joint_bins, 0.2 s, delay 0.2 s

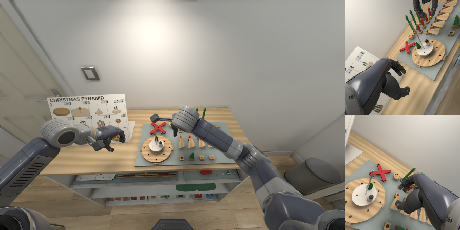R joints 14 60 -63 104 25 -101 64, 498 -8 173, 5 9 -100, 100 -3 5, 34, tips 15 23 124, 24 71 126, 6 72 126, -10 40 66, -22 39 59. L joints 83 69 -80 118 72 -71 5, 425 266 152, 0 0 -100, -90 43 0, 40, tips 15 -19 124, 24 -74 125, 6 -74 125, -10 -40 66, -21 -39 59. Torso joints 633. Base. Camera 117 2 621, 74 0 -67, 1 -100 0

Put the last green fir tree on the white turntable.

145 133 145 116 162 139 83 90 128 128 128 128 128 128 128 128 128 128 128 128 128 128 128 128 128 128 128 128 128 128 107 128 128 128 128 128 128 128 128 128 128 128 128 128 128 128 128 128 128 128
